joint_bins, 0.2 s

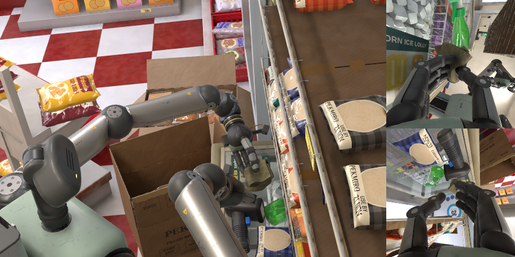R joints -11 115 66 141 -73 27 60, 416 -221 1007, 57 23 -79, -38 92 0, 19, tips 0 -19 145, 23 17 147, 0 18 147, -23 17 147. L joints 97 6 -106 39 -42 83 -136, 629 -90 874, -43 -83 -36, -18 -31 93, 6, tips 0 16 147, 23 1 140, 0 -8 143, -23 -12 147. Torso joints 478. Camera -379 -1018 2109, 52 60 -61, 69 -71 -11

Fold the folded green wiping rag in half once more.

128 128 128 128 128 128 128 38 128 128 128 128 128 128 128 128 128 128 128 128 128 130 128 130 128 128 127 0 128 128 128 128 129 127 128 128 128 128 128 128 128
